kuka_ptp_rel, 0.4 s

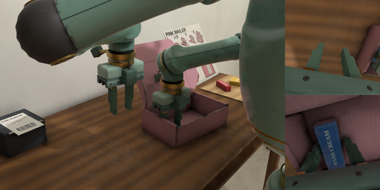R joints 50 -19 -84 54 74 -98 95, 351 156 24, 0 0 -100, 17 -98 0, 48. L joints 31 70 -49 126 92 -101 92, 335 326 135, 4 2 -100, 17 -99 -1, 36. Torso joints 390. Base. Camera -317 619 463, 81 -44 -38, -48 -88 0

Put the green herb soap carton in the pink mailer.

R: PTP_REL {A1 0.58, A2 0.81, A3 0.59, A4 2.73, A5 1.33, A6 -2.56, A7 2.01}
R: GRIP(50.2)
